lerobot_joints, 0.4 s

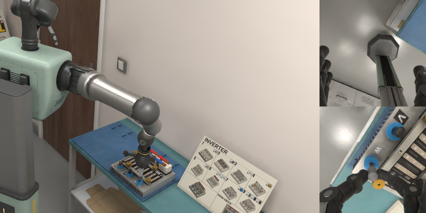R joints 72 117 -118 126 -42 -16 75, 179 -505 114, 9 2 -100, 97 24 10, 9, tips 0 -14 144, 23 87 141, 0 12 146, -23 77 145. L joints 150 37 -119 112 -84 46 -115, 437 209 547, 0 0 -100, 0 -100 0, 126, tips 0 76 145, 23 -74 147, 0 -74 147, -23 -74 147. Torso joints 919. Base. Camera -1084 -878 1239, 84 22 -49, 33 -93 14
{"right_j1.pos": 72.3, "right_j2.pos": 116.7, "right_j3.pos": -118.3, "right_j4.pos": 125.8, "right_j5.pos": -42.2, "right_j6.pos": -15.8, "right_j7.pos": 74.8, "right_grip.pos": 7, "right_thumb_x.pos": 0.0, "right_thumb_y.pos": -14.3, "right_thumb_z.pos": 144.0, "right_index_x.pos": 23.0, "right_index_y.pos": 87.0, "right_index_z.pos": 141.3, "right_middle_x.pos": 0.0, "right_middle_y.pos": 12.1, "right_middle_z.pos": 145.9, "right_ring_x.pos": -23.0, "right_ring_y.pos": 77.4, "right_ring_z.pos": 145.3, "left_j1.pos": 150.0, "left_j2.pos": 37.0, "left_j3.pos": -119.1, "left_j4.pos": 112.5, "left_j5.pos": -84.4, "left_j6.pos": 46.1, "left_j7.pos": -114.6, "left_grip.pos": 100, "left_thumb_x.pos": 0.0, "left_thumb_y.pos": 75.7, "left_thumb_z.pos": 144.9, "left_index_x.pos": 23.0, "left_index_y.pos": -74.1, "left_index_z.pos": 146.5, "left_middle_x.pos": 0.0, "left_middle_y.pos": -74.1, "left_middle_z.pos": 146.5, "left_ring_x.pos": -23.0, "left_ring_y.pos": -74.1, "left_ring_z.pos": 146.5, "t1.pos": 919.0, "forward.pos": 0.0, "left.pos": 0.0, "turn_left.pos": 0.0}

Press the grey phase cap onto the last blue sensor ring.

{"right_j1.pos": 72.2, "right_j2.pos": 115.8, "right_j3.pos": -119.5, "right_j4.pos": 125.2, "right_j5.pos": -40.9, "right_j6.pos": -16.1, "right_j7.pos": 74.6, "right_grip.pos": 0, "right_thumb_x.pos": 0.0, "right_thumb_y.pos": 2.7, "right_thumb_z.pos": 136.1, "right_index_x.pos": 23.0, "right_index_y.pos": 86.9, "right_index_z.pos": 141.4, "right_middle_x.pos": 0.0, "right_middle_y.pos": -14.4, "right_middle_z.pos": 132.4, "right_ring_x.pos": -23.0, "right_ring_y.pos": 78.1, "right_ring_z.pos": 144.8, "left_j1.pos": 150.0, "left_j2.pos": 37.0, "left_j3.pos": -119.1, "left_j4.pos": 112.5, "left_j5.pos": -84.4, "left_j6.pos": 46.1, "left_j7.pos": -114.6, "left_grip.pos": 100, "left_thumb_x.pos": 0.0, "left_thumb_y.pos": 75.7, "left_thumb_z.pos": 144.9, "left_index_x.pos": 23.0, "left_index_y.pos": -74.1, "left_index_z.pos": 146.5, "left_middle_x.pos": 0.0, "left_middle_y.pos": -74.1, "left_middle_z.pos": 146.5, "left_ring_x.pos": -23.0, "left_ring_y.pos": -74.1, "left_ring_z.pos": 146.5, "t1.pos": 919.0, "forward.pos": 0.0, "left.pos": 0.0, "turn_left.pos": 0.0}
